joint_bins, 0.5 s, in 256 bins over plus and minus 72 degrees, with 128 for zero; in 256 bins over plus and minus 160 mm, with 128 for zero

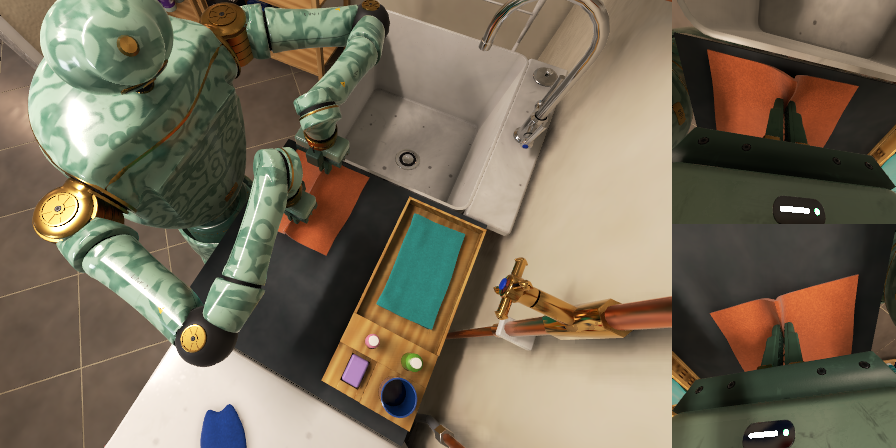R joints 102 17 -81 118 134 -123 56, 394 -23 41, 0 -1 -100, -100 4 0, 4. L joints 102 38 -80 130 134 -121 41, 399 125 40, 1 0 -100, 100 -4 1, 4. Torso joints 200. Base. Camera 622 -226 745, -18 30 -94, 90 44 -3

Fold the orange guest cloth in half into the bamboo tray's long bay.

149 130 135 109 148 116 117 9 151 120 133 103 148 116 122 10 129 128 128 128
